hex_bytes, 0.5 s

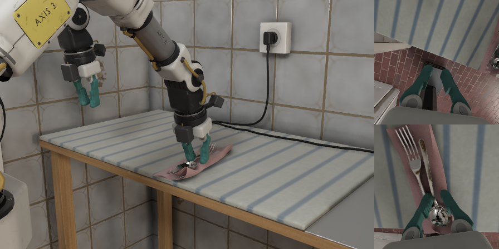R 20 292 882, 14 95 27, 87 1 -50, 16. L -228 180 959, 12 98 16, 81 0 -58, 16. Camera 320, 0 24 97, 100 1 0

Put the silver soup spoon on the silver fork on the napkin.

84081952D80080080038C800800800800800800C58
